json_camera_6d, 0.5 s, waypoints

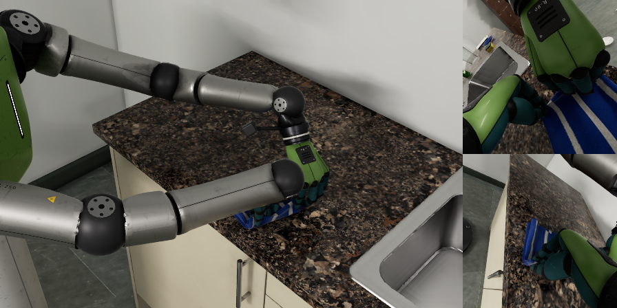R 54 133 1170, -1 77 63, -23 -62 75, 0, tips 15 35 126, 21 50 125, 4 49 126, -13 47 122, -28 49 109. L 150 106 1207, -1 78 62, -42 -57 71, 0, tips 15 -39 125, 21 -52 126, 4 -48 125, -12 -47 122, -28 -49 110. Camera 1779, 1 -78 -63
{"right": {"position": [0.054, 0.133, 1.170], "rotation": [-0.973, 0.141, -0.180, -0.229, -0.618, 0.752], "gripper": 0.000, "thumb": [0.015, 0.035, 0.126], "index": [0.021, 0.050, 0.125], "middle": [0.004, 0.049, 0.126], "ring": [-0.013, 0.047, 0.122], "little": [-0.028, 0.049, 0.109]}, "left": {"position": [0.150, 0.106, 1.207], "rotation": [-0.908, 0.253, -0.334, -0.419, -0.565, 0.710], "gripper": 0.000, "thumb": [0.015, -0.039, 0.125], "index": [0.021, -0.052, 0.126], "middle": [0.004, -0.048, 0.125], "ring": [-0.012, -0.047, 0.122], "little": [-0.028, -0.049, 0.110]}}

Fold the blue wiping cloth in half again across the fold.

{"right": {"position": [0.057, 0.144, 1.170], "rotation": [-0.974, 0.141, -0.180, -0.229, -0.616, 0.754], "gripper": 0.000, "thumb": [0.017, 0.055, 0.119], "index": [0.020, 0.041, 0.121], "middle": [0.004, 0.044, 0.123], "ring": [-0.013, 0.047, 0.122], "little": [-0.028, 0.050, 0.109]}, "left": {"position": [0.153, 0.116, 1.207], "rotation": [-0.907, 0.256, -0.333, -0.420, -0.564, 0.711], "gripper": 0.000, "thumb": [0.016, -0.055, 0.119], "index": [0.020, -0.040, 0.121], "middle": [0.004, -0.046, 0.123], "ring": [-0.012, -0.048, 0.122], "little": [-0.028, -0.050, 0.110]}}
